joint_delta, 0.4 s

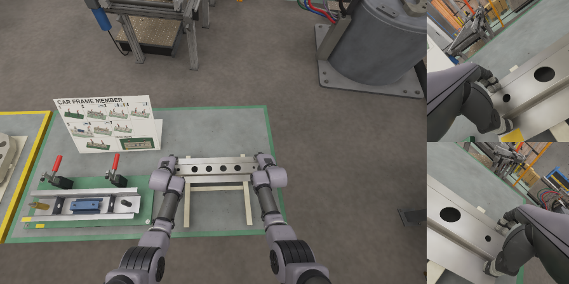R joints 18 -4 44 -6 -24 3, 547 -219 37, 2 2 -100, 100 3 2, 66, tips 15 7 124, 24 87 125, 5 87 125, -11 40 66, -27 38 60. L joints 16 -8 45 -19 -23 17, 537 189 37, 2 -2 -100, -100 -3 -2, 65, tips 15 -6 124, 24 -87 126, 5 -87 125, -11 -40 66, -27 -37 60. Torso joints 713. Base. Head 0 64. Camera 222 0 985, 44 0 -90, 0 -100 0

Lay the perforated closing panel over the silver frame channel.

R500500500500500500493t500505500i499495500m500495500r500500500l500500500 L497500504500500499494t500496500i500504500m500505500r500500499l500500499 B500500500 E501500
